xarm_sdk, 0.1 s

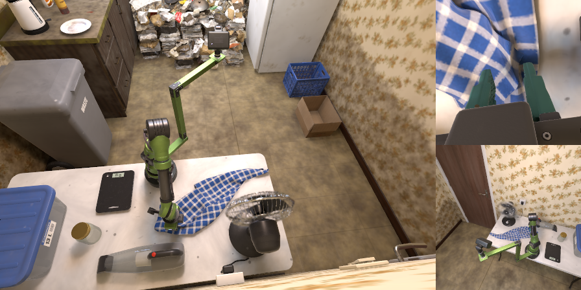R 260 -147 792, 0 0 -100, 59 -81 0, 36. Camera 534 -223 1819, -32 44 -84, 78 62 3
arm.set_servo_cartesian([260.1, -146.8, 791.5, 179.9, 0.0, 36.1])
arm.set_gripper_position(324)

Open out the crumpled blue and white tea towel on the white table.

arm.set_servo_cartesian([260.6, -147.2, 791.1, 179.9, -0.1, 35.9])
